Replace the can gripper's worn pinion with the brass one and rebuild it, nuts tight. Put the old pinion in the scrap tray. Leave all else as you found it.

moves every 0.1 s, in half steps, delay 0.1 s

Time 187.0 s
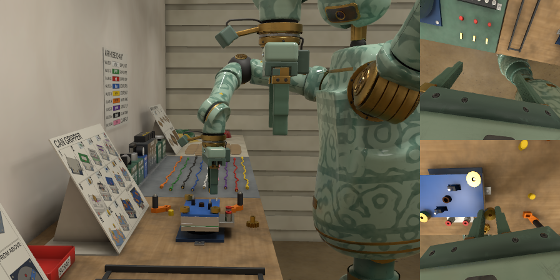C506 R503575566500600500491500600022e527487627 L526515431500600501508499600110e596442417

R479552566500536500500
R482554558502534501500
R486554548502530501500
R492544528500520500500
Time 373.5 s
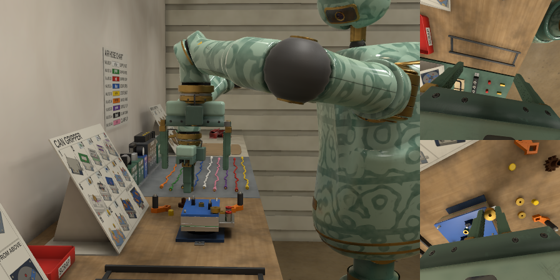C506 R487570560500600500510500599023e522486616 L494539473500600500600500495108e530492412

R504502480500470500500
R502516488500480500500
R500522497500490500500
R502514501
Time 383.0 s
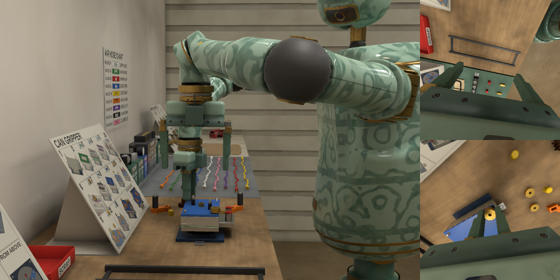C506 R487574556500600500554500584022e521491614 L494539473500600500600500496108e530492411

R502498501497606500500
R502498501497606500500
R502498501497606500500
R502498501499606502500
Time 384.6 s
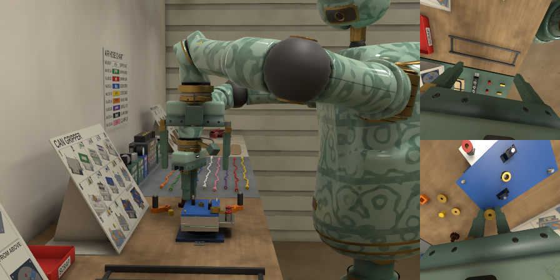C506 R487574556500600501438500422022e522505618 L493539474500600500600500495108e530492412

R500498500497606500500
R500498500497606500500
R500498500497606500500
R500498500497606500500
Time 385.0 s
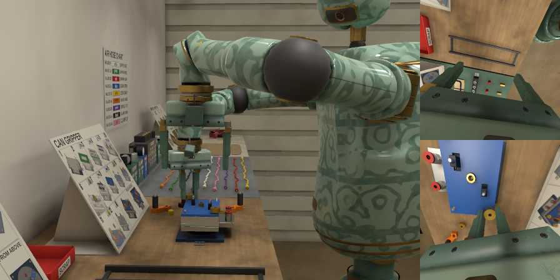C506 R487574556500600501400500491022e522510618 L494539473500600500600500495108e530492411

R500498500497598500514
R500498500497562500510
hold
hold
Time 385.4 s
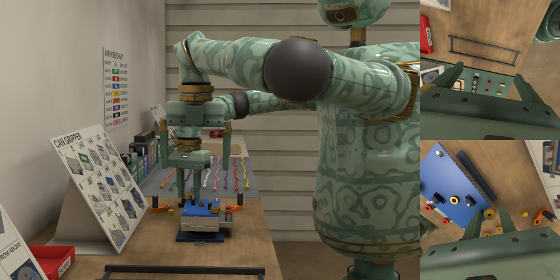C506 R487574556500600500412500547032e523513619 L494538473500600500600500495108e530492412

R501500498500492500500
R501500498502454501500
R501500498502414501500
R503498500500398500500
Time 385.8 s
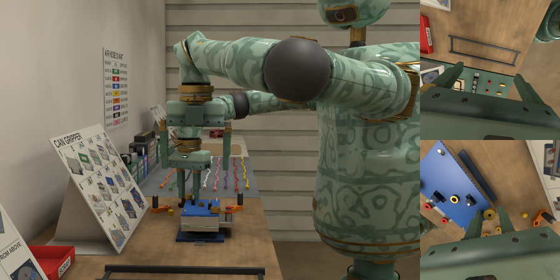C506 R487574556500600500403500525032e522511618 L494539473500600500600500495108e530492412

R502498501500394500500
R502498501500394500500
R503498500502394501500
R501498498502394501500
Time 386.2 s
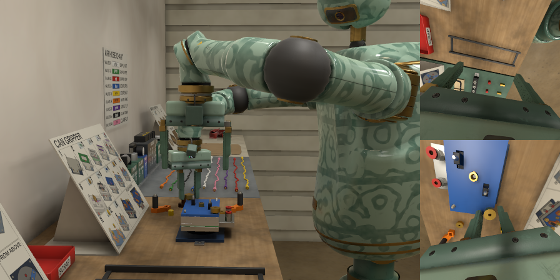C506 R487574556500600500415500447032e522506618 L494539474500600500600500495108e530492412

R500500500500394500500
R502500501500394500500
R502498501502394501500
R502498501502394501500
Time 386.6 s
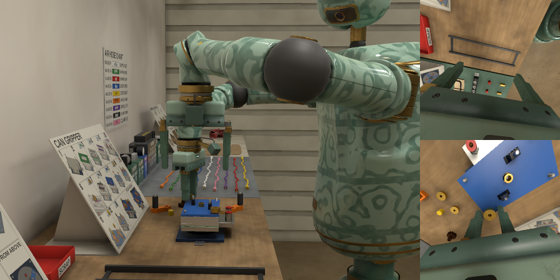C506 R488574556500600500480500402032e521501617 L494539474500600500600500495108e530492412

R500498500500396500500
R502500501500396500500
R502498501500394500500
R502498501502394501500
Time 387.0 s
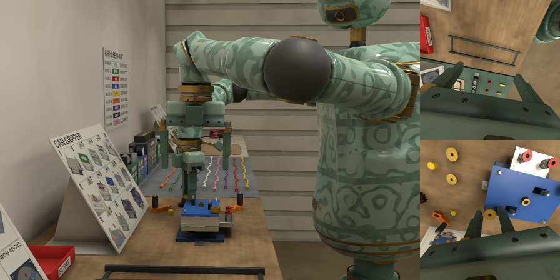C506 R488575556500600500557500418032e521498617 L494539473500600500600500495108e530492412

R500498500502394501500
R500500500500394500500
R500500500500394500500
R502498501502394501500
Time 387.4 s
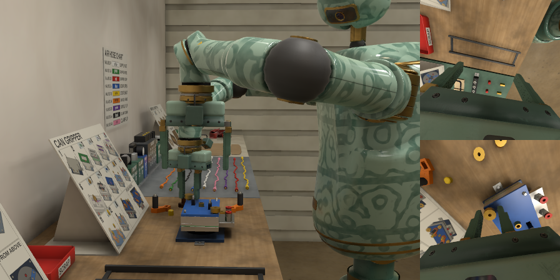C506 R487575556500600500599500484032e521494616 L494539473500600500600500495108e530492412

R502498501502394501500
R500498500500394500500
R498498499500394500500
R500500500502394501500
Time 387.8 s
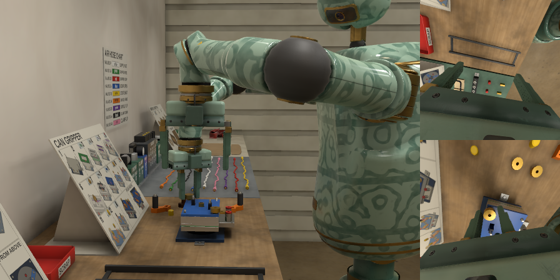C506 R487574556500600499579501561032e521491615 L494539473500600500600500495108e530492412

R500500500502396501500
R501498498503396500500
R502498501503394500500
R500498500500394500500
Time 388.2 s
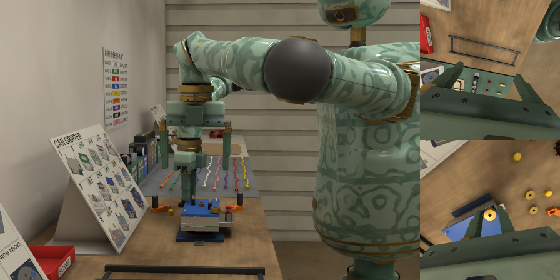C506 R487575556500600500511500599032e521489613 L494539473500600500600500495108e530492412

R501498498500402500500
R502500501502438501500
hold
R501498498500498500500
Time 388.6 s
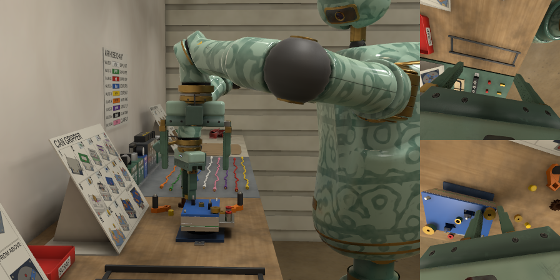C506 R487575556499600500455500589032e521488613 L494539473500600500600500495108e530492412

R501498498500500500468
hold
hold
hold
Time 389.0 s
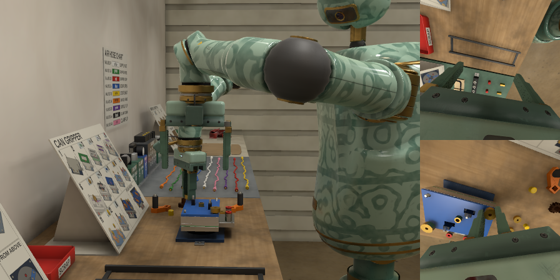C506 R487574556500600500454500589022e521488613 L494539473500600500600500495108e530492412

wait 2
R502500501500546500500
R500500503498590499500
R500500503498604499500
R500500503498606499500
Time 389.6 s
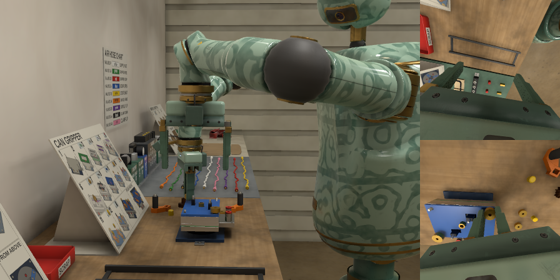C506 R487574556500600500496500600022e521489613 L494539473500600500600500496108e530492411

R502500501498606499500
R502500501497606500500
R502500501497606500500
R502500501497606500500
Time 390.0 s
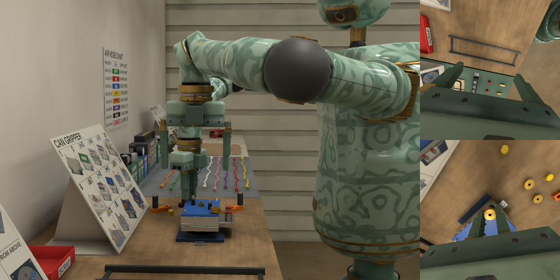C506 R487574556500600500570500572022e521491614 L494539473500600500600500495108e530492411

R502500501497606500500
R502500501497606500500
R502500501497606500500
R502500501498606499500
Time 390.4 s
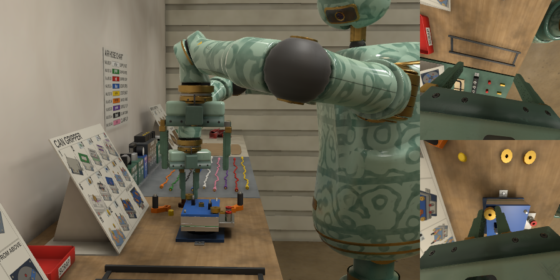C506 R487574556500600500600500499022e521494616 L494539473500600500600500495108e530492411

R502500501500606500500
R502500501500606500500
R502500501498606499500
R502500501497606500500
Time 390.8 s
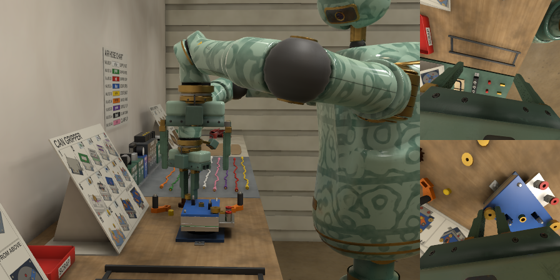C506 R488574556500600500568500427022e521498617 L494539473500600500600500495108e530492412

R501500498498606499500
R501500498498606499500
R500500500498606499500
R500500500498606499500
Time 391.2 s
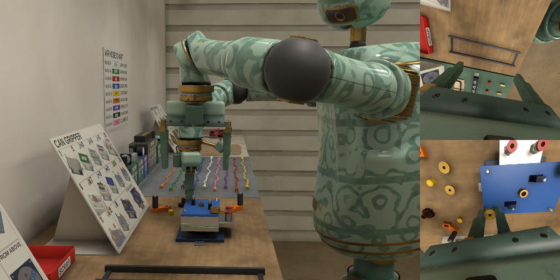C506 R488574556500600500494500400022e521502617 L494538474500600500600500495108e530492412

R500500500497606500500
R500500500497608500500
R500500500497606500500
R500500500497604500500
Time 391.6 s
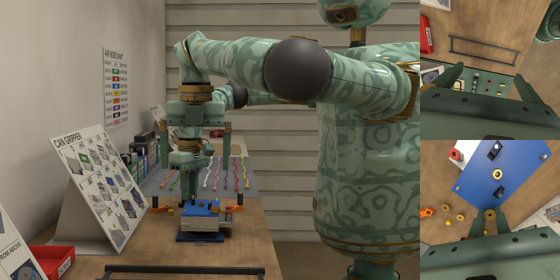C506 R487574556500600501423500436022e522506618 L494539473500600500600500495108e530492412

R500500500497606500500
R500500500497606500500
R500500500497606500500
R500500500497600500515
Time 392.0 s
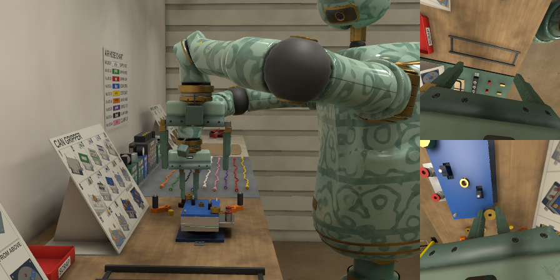C506 R487574556500600500401500511022e523511618 L494539473500600500600500495108e530492411

R500500500497562500510
hold
R501500498500502500500
R501498498500492500500
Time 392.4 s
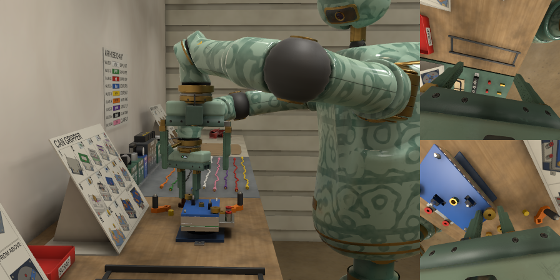C506 R487575556500600499412500547032e523513619 L494538474500600500600500495108e530492412

R500498500500454500500
R502500501502414501500
R503500500502398501500
R501498498500394500500
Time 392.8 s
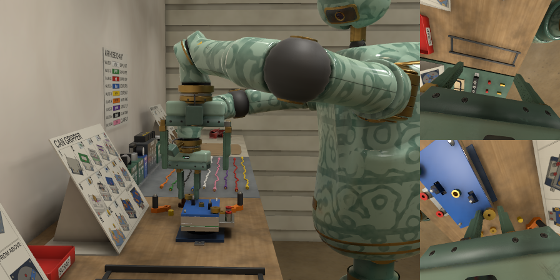C506 R487575556499600500400499505032e522510619 L494539474500600500600500495108e530492412

R501498498500394500500
R502498501502394501500
R502498501502394501500
R503498500502394501500
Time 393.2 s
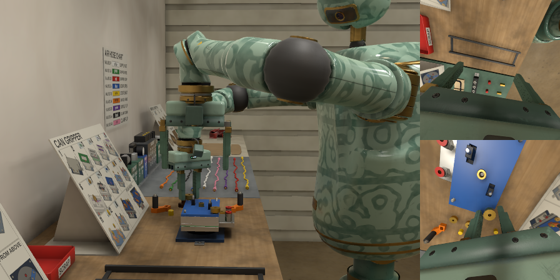C506 R487575556500600500428500431032e522505618 L494539473500600500600500495108e530492412

R502500501500396500500
R502500501500394500500
R502498501502394501500
R500498500502394501500
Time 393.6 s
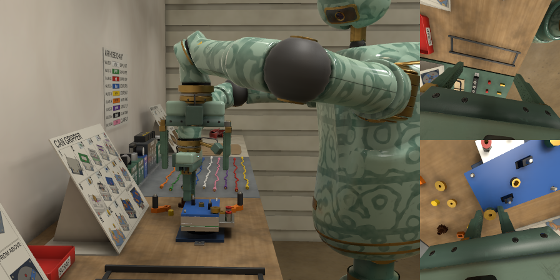C506 R488575556500600500500500400032e521500617 L494539474500600500600500495108e530492412

R500500500500394500500
R502498501500394500500
R502498501502394501500
R500498500502394501500
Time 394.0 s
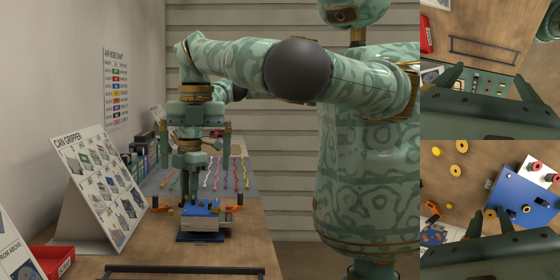C506 R488575556500600500572500431032e521497616 L494539474500600500600500495108e530492412

R500498500500394500500
R500500500500396500500
R502500501502396501500
R502498501502394501500
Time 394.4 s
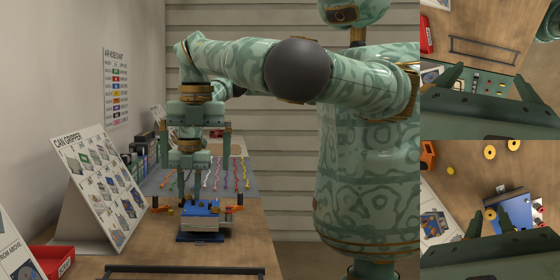C506 R487575556500600500600500504032e521494615 L494539474500600500600500495108e530492412

R500498500502394501500
R500498500500394500500
R500500500501394498500
R500500500502394501500
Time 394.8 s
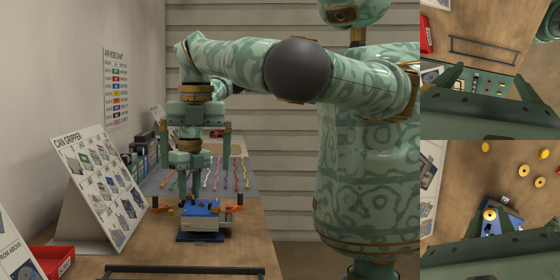C506 R487575556500600499565501576032e521491614 L494539473500600500600500495108e530492412

R501498498502394501500
R500498500502394501500
R500498500502394501500
R500498500503402500500
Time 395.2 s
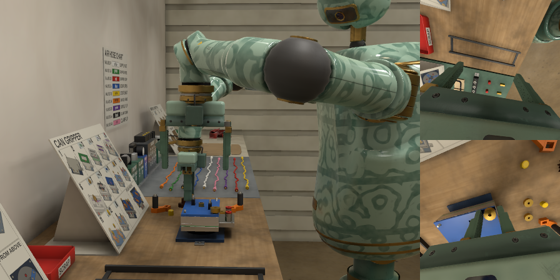C506 R487575556499600499490500600032e521489613 L494538473500600500600500495108e530492412

R501500498501438498500
R501500498500478500500
hold
R502498501500502500468
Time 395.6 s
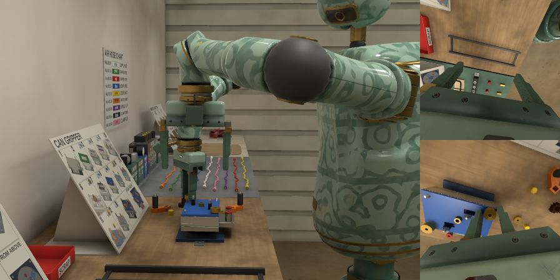C506 R487575556500600500454500589032e520488612 L494539473500600500600500495108e530492412

hold
hold
hold
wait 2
R499500502500544500500
